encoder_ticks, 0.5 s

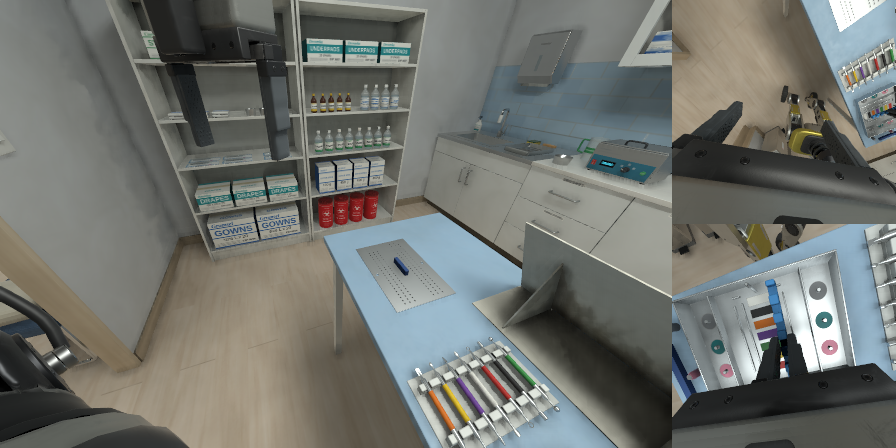R joints 88 88 -113 127 -88 71 -94, 254 -307 85, -19 22 -96, 76 65 0, 11. L joints -6 132 42 106 -39 103 -140, 306 263 473, 0 0 -100, 0 -100 0, 110. Torso joints 482. Base. Camera 119 41 535, 74 38 -55, 46 -89 0
3053,3047,759,3493,1050,2852,974,11,1981,3554,2524,3250,1603,3216,459,110,482,0,0,2048

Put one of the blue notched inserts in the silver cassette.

3036,3021,750,3501,1030,2832,985,8,1982,3554,2524,3250,1603,3215,459,110,482,0,0,2048
